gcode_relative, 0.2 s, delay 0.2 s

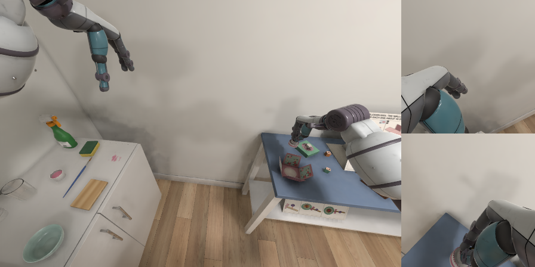R 757 -430 138, 3 -1 -100, 100 6 3, 0, tips 22 48 153, 30 64 155, 6 69 155. L 602 291 494, 0 0 -100, -100 0 0, 119, tips 21 14 152, 30 -130 154, 6 -130 154. Base. Camera 189 7 667, 72 6 -69, 9 -100 0

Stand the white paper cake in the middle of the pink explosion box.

T1 G91 G1 X-41.7 Y7.0 Z-8.4 A-0.1 B-0.2 C0.0 S0.0
